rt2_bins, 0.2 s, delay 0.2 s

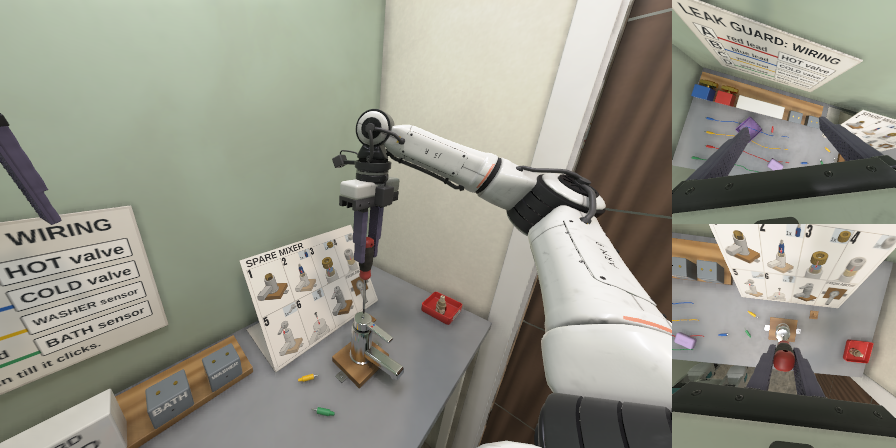R 407 -436 322, 4 -1 -100, -9 -100 1, 31. L 568 64 459, 31 -8 -95, 33 -93 19, 128. Base. Camera 136 -66 553, 66 -67 -33, -71 -70 0

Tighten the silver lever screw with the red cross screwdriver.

0 127 128 128 128 128 213 255 128 128 128 128 128 128 0 128 128 128
